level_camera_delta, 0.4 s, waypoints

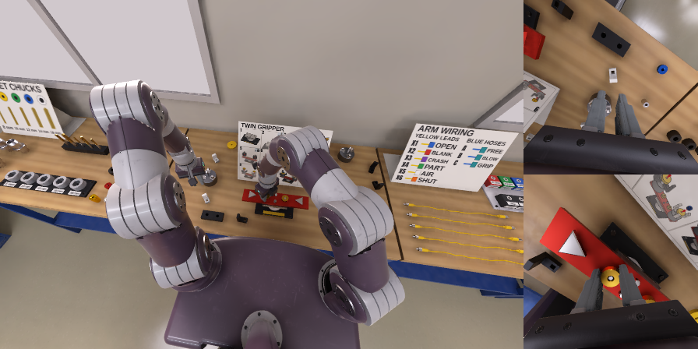R 22 771 383, 0 100 0, 72 0 69, 29. L -262 677 401, 0 100 0, -98 0 -22, 19. Base. Head 8 57. Camera 859, 0 84 54, 100 0 0

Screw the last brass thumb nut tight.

R500501500500500500517 L500500500 B500500500
